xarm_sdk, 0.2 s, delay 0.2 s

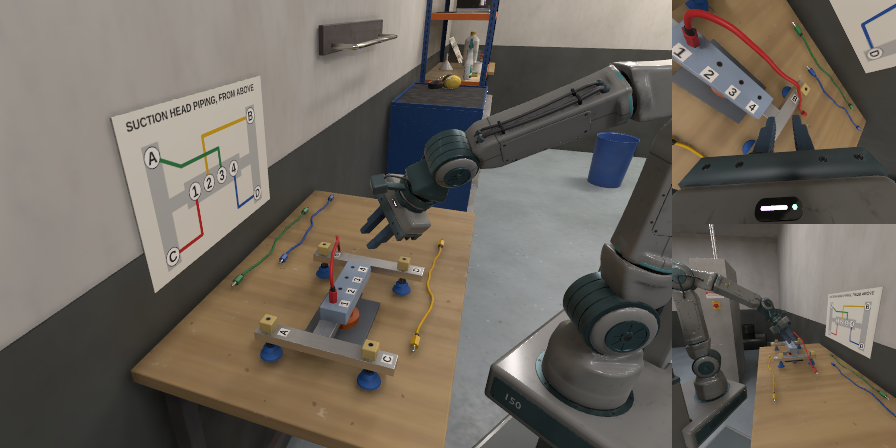R 308 -342 141, 18 -57 -80, -20 -82 54, 24. Base. Camera 776 163 525, -54 -71 -46, -80 60 0
arm.set_servo_cartesian([308.4, -342.1, 140.6, 146.1, -15.4, -3.7])
arm.set_gripper_position(182)
base.move(0.0, 0.0, 0.0)

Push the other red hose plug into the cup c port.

arm.set_servo_cartesian([293.7, -365.5, 129.7, 146.1, 1.2, 12.7])
base.move(0.2, 0.0, 0.0)
